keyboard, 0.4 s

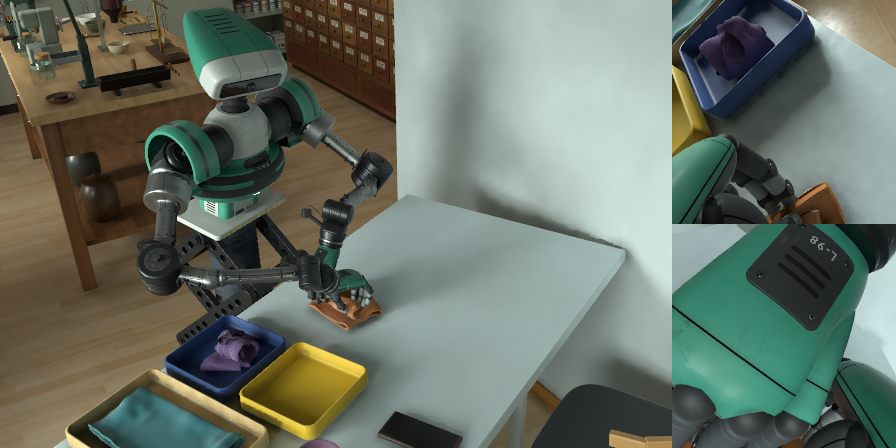R -23 1027 1497, 15 98 16, 66 -21 72, 24, tips 15 26 125, 21 65 125, 4 65 125, -13 65 122, -27 66 109. L -95 1026 1548, 14 98 15, 66 -20 72, 0, tips 17 -44 122, 22 -57 125, 4 -59 125, -13 -52 122, -28 -54 109. Base. Camera 1075, -3 47 88, 100 6 0

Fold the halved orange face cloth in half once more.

R> a3 r4 s5 k1 j1 z13 thumb 0 -3 -1 index 0 5 0 middle 0 6 0 ring 0 6 0 little 0 6 0
